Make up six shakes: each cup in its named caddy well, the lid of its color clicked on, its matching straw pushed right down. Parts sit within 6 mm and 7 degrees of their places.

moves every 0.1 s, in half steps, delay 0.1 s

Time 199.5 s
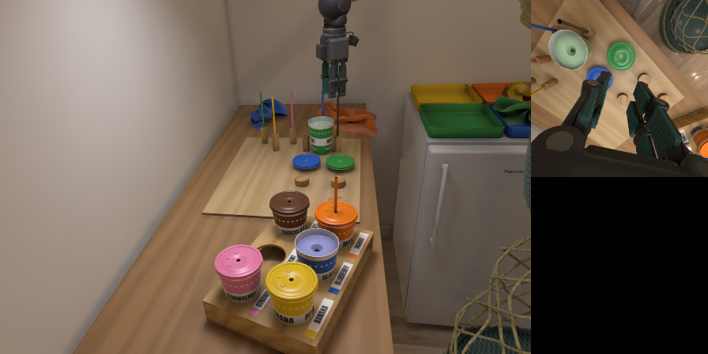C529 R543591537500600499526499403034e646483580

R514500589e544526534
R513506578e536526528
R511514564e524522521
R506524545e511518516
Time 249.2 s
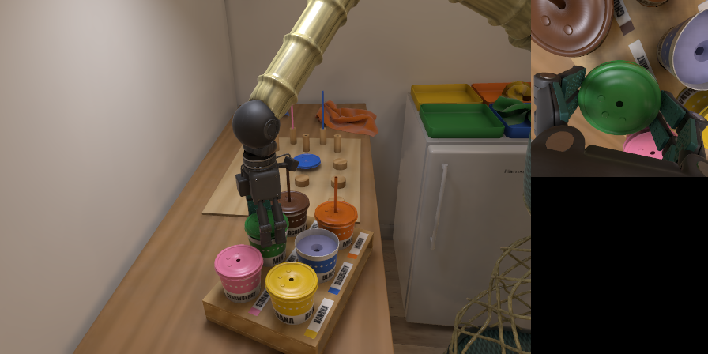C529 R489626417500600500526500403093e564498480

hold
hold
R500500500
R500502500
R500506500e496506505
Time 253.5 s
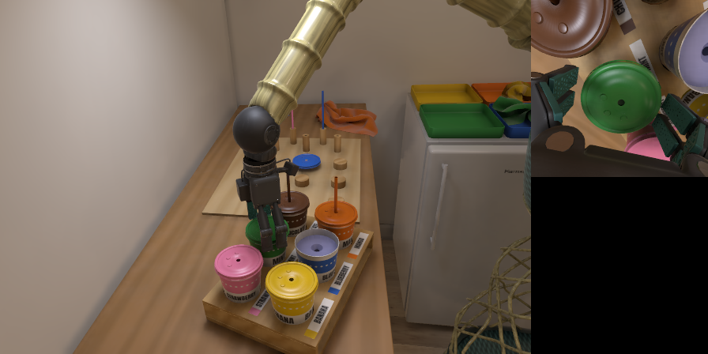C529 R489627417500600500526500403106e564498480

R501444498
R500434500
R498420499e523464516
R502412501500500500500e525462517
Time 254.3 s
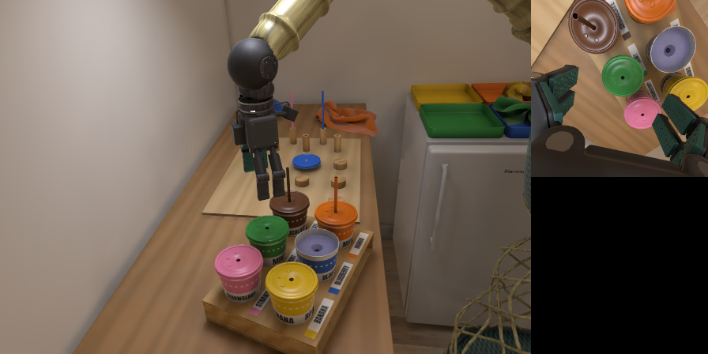C529 R490596420500600500526500403106e574484486

R523488594e530474572
R524496597e528480572
R525500595501500498497e527484569
R525498595
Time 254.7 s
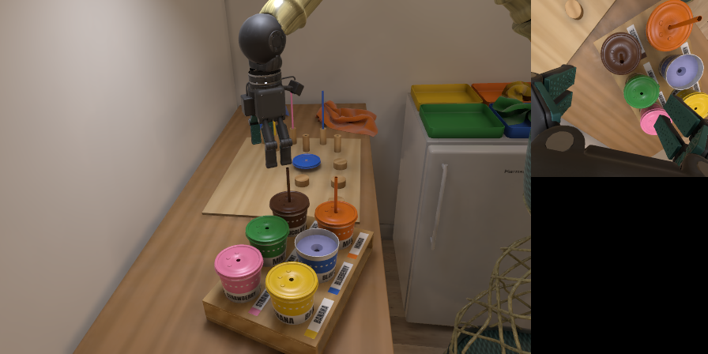C529 R495592442499600500526500403110e583476505

R526500596
R525500595
R525500595e533494569
R525500595e535496573
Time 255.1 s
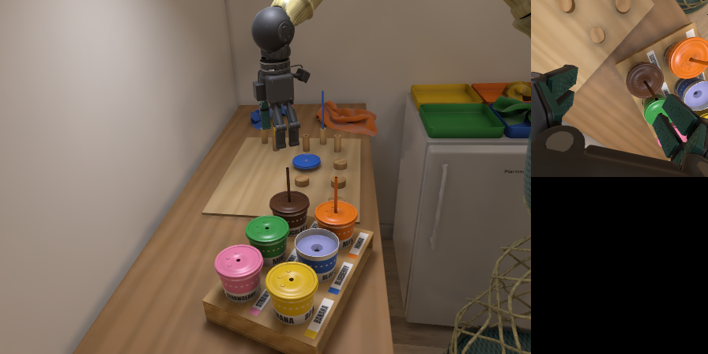C529 R501592463499600500526500403107e591474520

R526500596
R525498595501502498504
R526500594
R524500592e541502565
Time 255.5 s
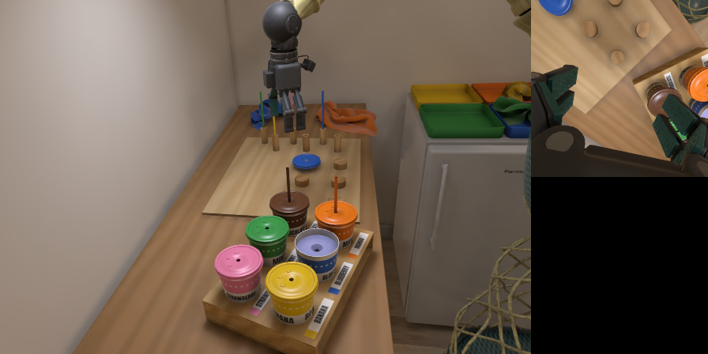C529 R507592484500600500525500403109e599472534

R526500594
R526500596500500500500
R525498595
R523496594e546510558
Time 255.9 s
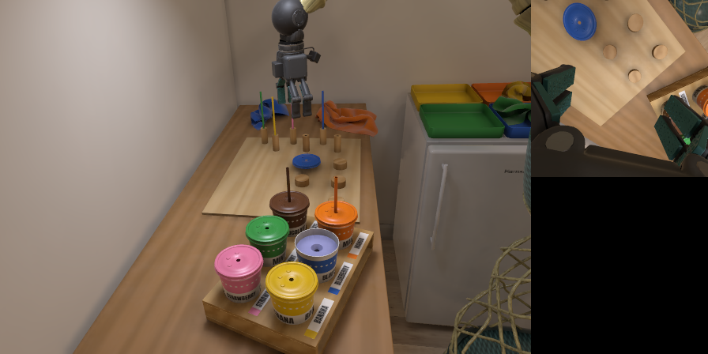C529 R512592505500600499525500403111e609473548

R525498595e546512558
R526502596e544512554
R526506594e542514550
R524516587e534518547
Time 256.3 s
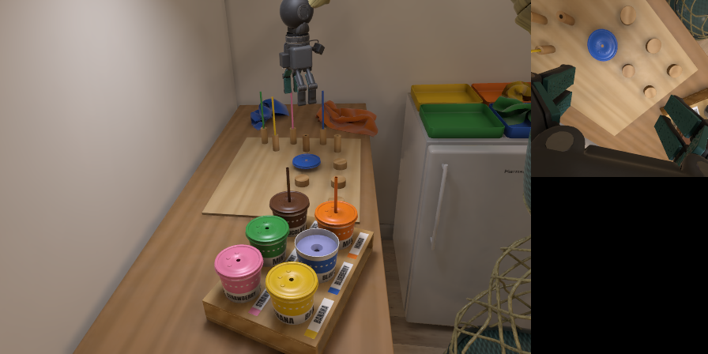C529 R517592524500600499525499403111e617476558

R517542566e513524535
R509570540e488528521
R504592518e468532508
R500596503e458532503
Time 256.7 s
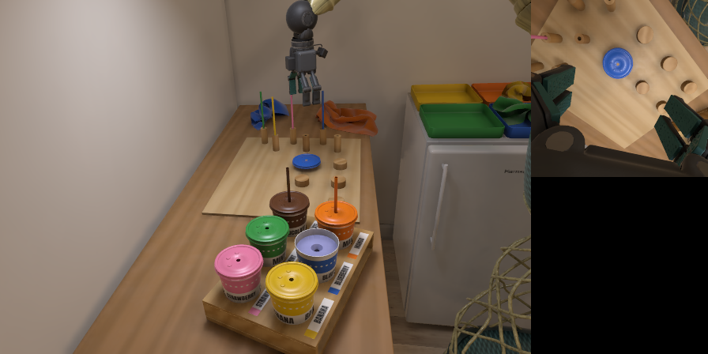C529 R521601539500600499525499403111e620481566

R501596498e454534500
R500594500e454536497
R498584499e460534497
R498570499e464530497
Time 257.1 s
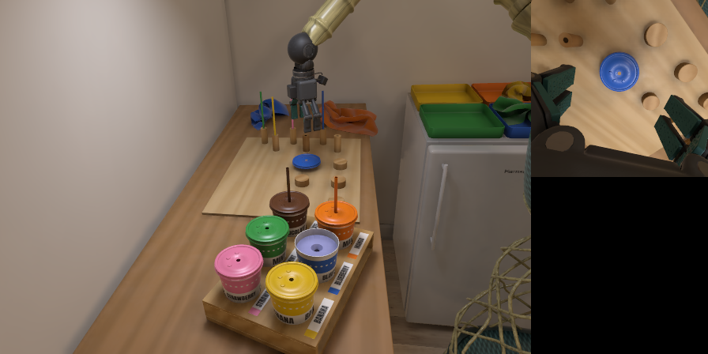C529 R521625539500600500525500403111e609491566

R501556498e473524499
R503544500e480520500
R502530501
R500518500
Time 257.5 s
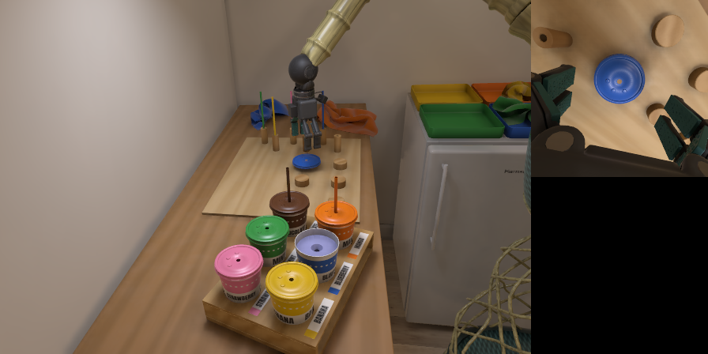C529 R521636539500600500525500403111e604495566

hold
hold
hold
hold
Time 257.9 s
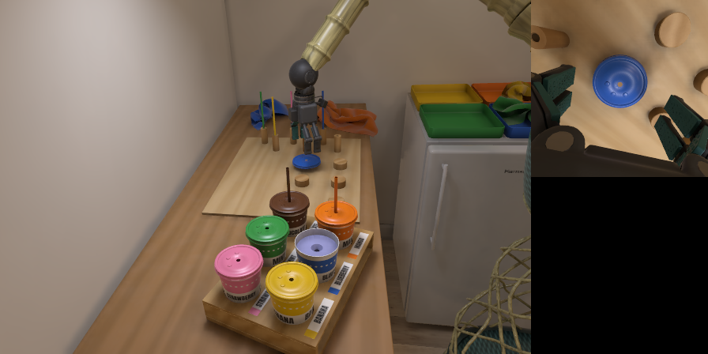C529 R521638539500600500525500403111e603496566

R500504500
R500508500
R500514500
R501520498
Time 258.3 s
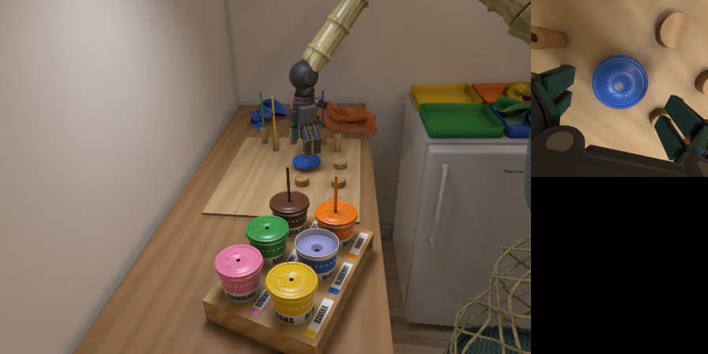C529 R521640540500600500525500403111e602497566

R500530497
R500536497
R501540498
R500538500e483524502
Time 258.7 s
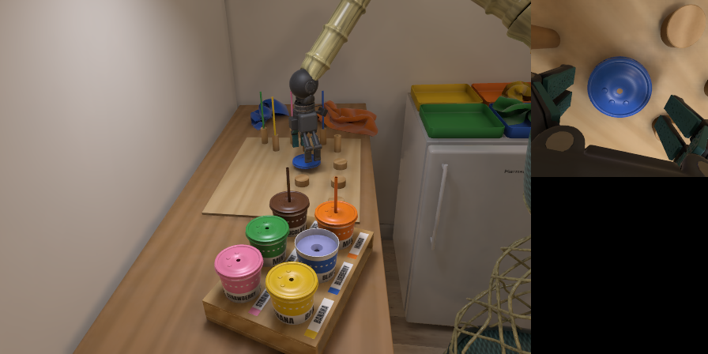C529 R521647539500600500525500403111e598500565

R500532500
R500524500
R501516498
R501510498
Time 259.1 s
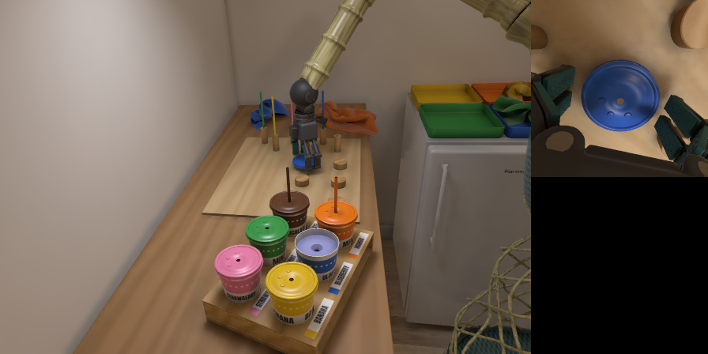C529 R521653539500600500525500403111e595504565

hold
hold
hold
R501498498500500500475
hold
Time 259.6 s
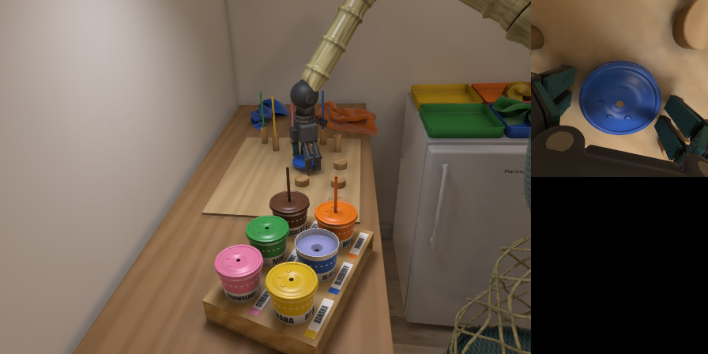C529 R521654539500600500525500403111e595504565

R500500500
hold
hold
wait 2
R498500499500500500490
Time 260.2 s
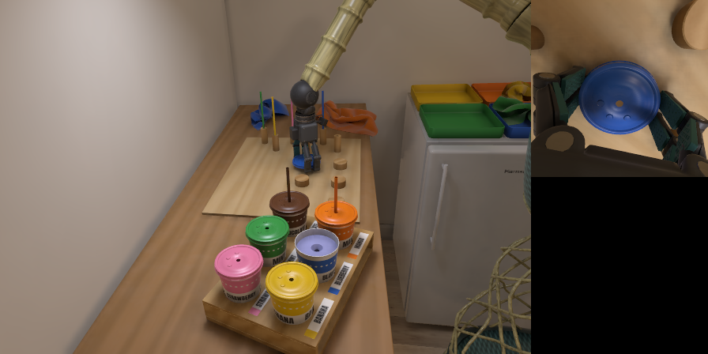C529 R521653539500600500525500403093e595504565

hold
hold
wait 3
R501494498
R501486498
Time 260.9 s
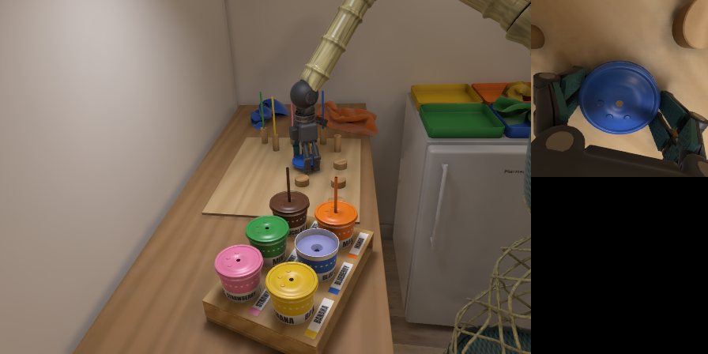C529 R521653539500600500525500403093e595504565

R500472500
R500460500
R501446498e528474506
R501434498e534470509
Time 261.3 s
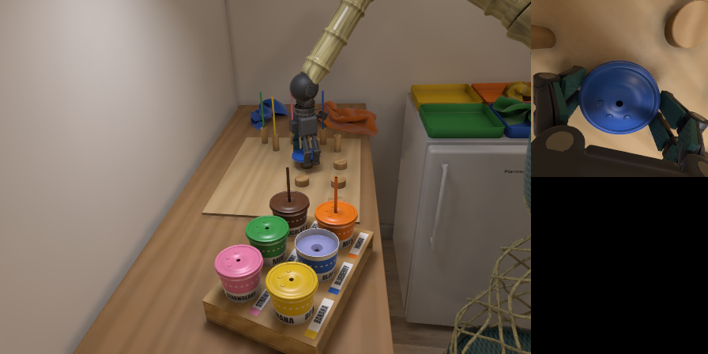C529 R521645539499600500525500403093e600499565

R501422498e541464506
R501410498e543460503
R501402498e548458504
R500400500e548458504
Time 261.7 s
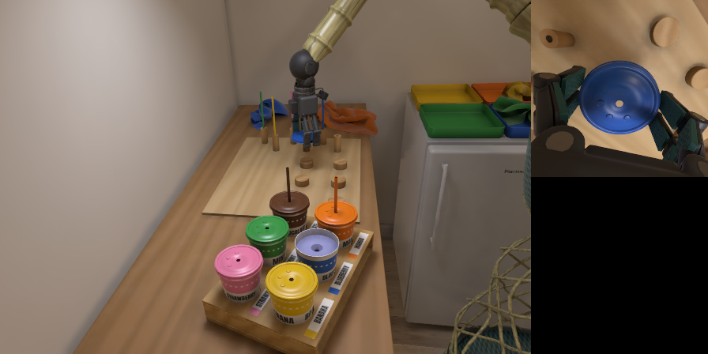C529 R522626539499600500525500403093e610490567

R500402500e546462500
R500400497e545464497
R500402487e539464492
R498406476e529464485
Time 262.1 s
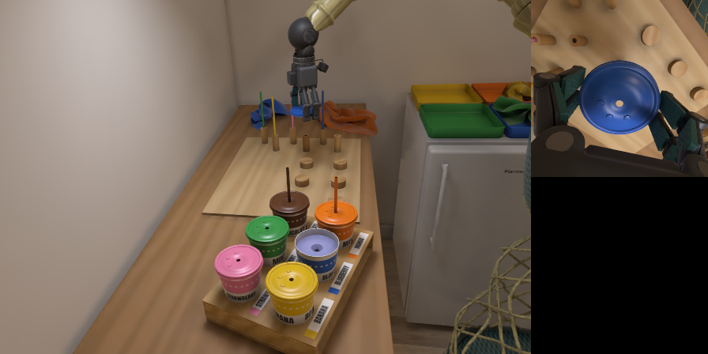C529 R522604538499600500525500403093e620482566

R496420454e515464474
R494438432e500468464
R493464414e482472455
R492486403e470478451
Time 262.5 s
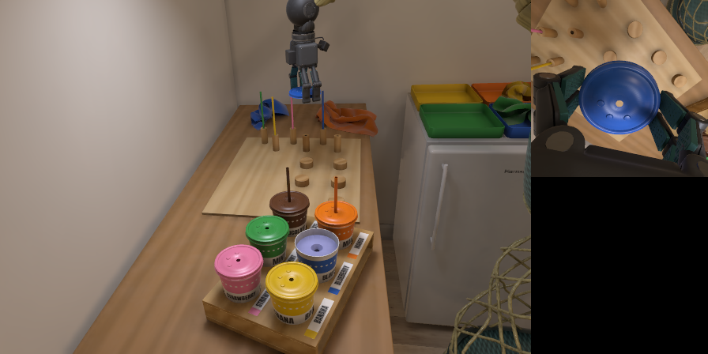C529 R521590525500600500525500403093e620474559

R494498399e465482447
R494500399e466484449
R494500399e465486447
R494500399e465486445
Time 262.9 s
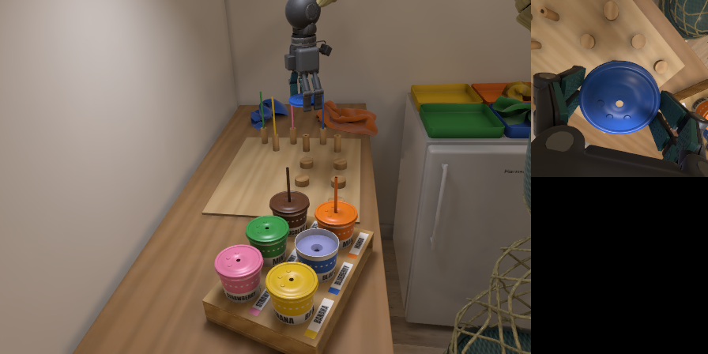C529 R519590503500600500525500403093e612470546

R494502399e466490443
R494502399e464492442
R494500399e465492440
R496498401e468492440
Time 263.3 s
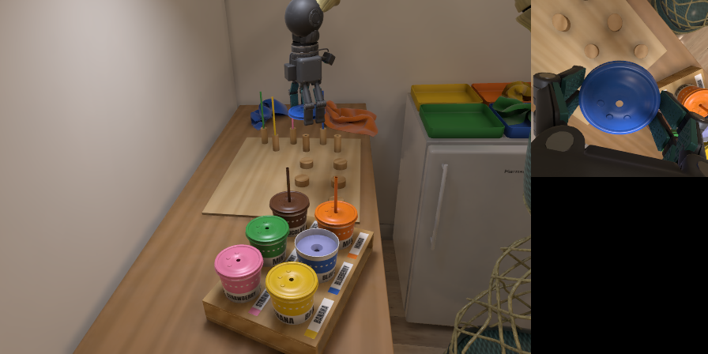C529 R518591481500600500525500403093e605467533

R498498402e471494440
R496498401e472496438
R495498402e471498437
R495500402e472500435
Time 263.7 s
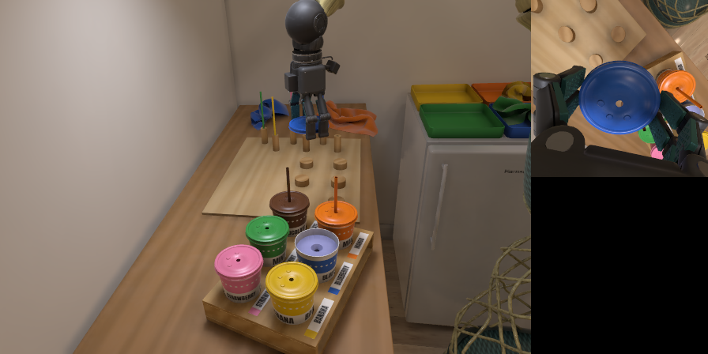C529 R517590459500600500525500403093e598466518

R495500402e472502435
R495500402e473504434
R496500401e476506433
R495500402e477508432
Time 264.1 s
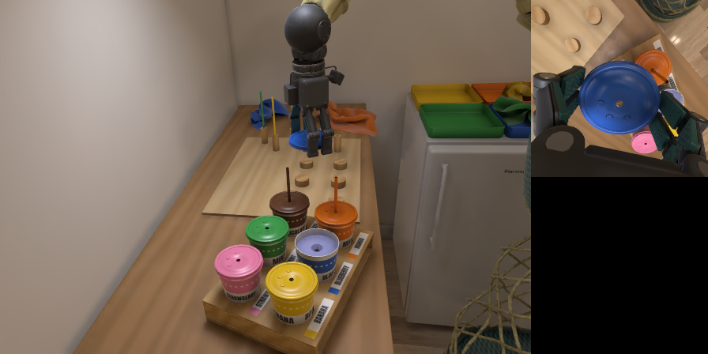C529 R516590438500600500525500403093e592467503

R495498402e479508433
R496498401e479510433
R495502402e478514430
R495508405e479518433
